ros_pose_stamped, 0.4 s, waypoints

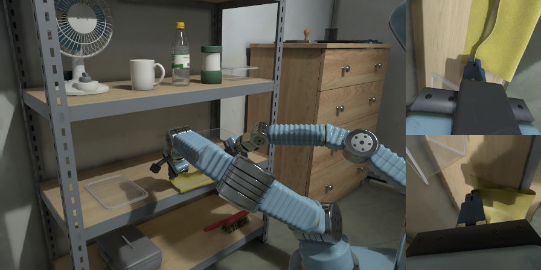R 428 495 495, 39 68 -62, -45 -44 -78, 2. L 269 653 497, 57 22 -79, -58 -57 -58, 2. Camera -692 465 942, 95 8 -29, 8 -100 0
right_pose: {position: {x: 0.4278, y: 0.4952, z: 0.4947}, orientation: {x: -0.846, y: 0.303, z: -0.076, w: 0.432}}
right_gripper: {position: 0.0019}
left_pose: {position: {x: 0.2687, y: 0.6532, z: 0.4970}, orientation: {x: -0.858, y: 0.399, z: -0.223, w: 0.232}}
left_gripper: {position: 0.0019}

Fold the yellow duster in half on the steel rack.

right_pose: {position: {x: 0.4338, y: 0.5020, z: 0.4906}, orientation: {x: -0.844, y: 0.309, z: -0.079, w: 0.431}}
right_gripper: {position: 0.0001}
left_pose: {position: {x: 0.2763, y: 0.6620, z: 0.4924}, orientation: {x: -0.863, y: 0.401, z: -0.218, w: 0.215}}
left_gripper: {position: 0.0007}
